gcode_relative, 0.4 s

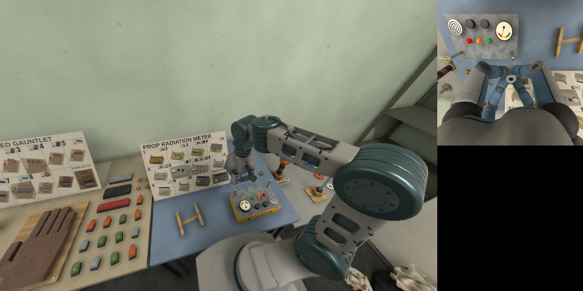R 355 -31 201, 3 0 -100, 69 72 2, 15, tips 0 -15 156, 17 0 157, 0 19 156, -16 0 157. Base. Camera 20 142 724, 71 -19 -68, -25 -97 0

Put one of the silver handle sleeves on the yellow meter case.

G91 G1 X-7.8 Y4.0 Z-3.9 A0.0 B0.0 C0.0 S0.0
